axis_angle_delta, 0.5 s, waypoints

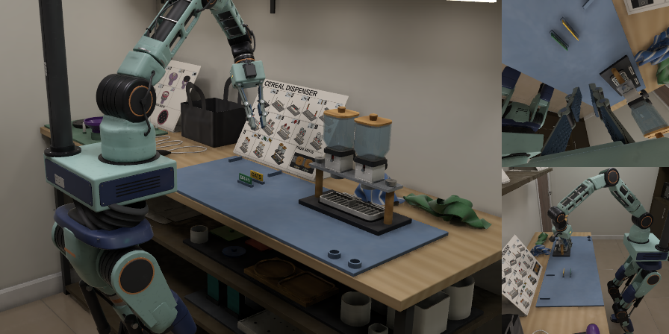R 515 79 220, -15 -50 -85, 90 -43 9, 20. Base. Camera -716 -1325 669, 62 72 -30, 76 -65 1

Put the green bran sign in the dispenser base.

position: -1.3 8.6 -10.5; rotation: -0.72 0.33 0.62 35.0
base: 0.0 0.0 0.0
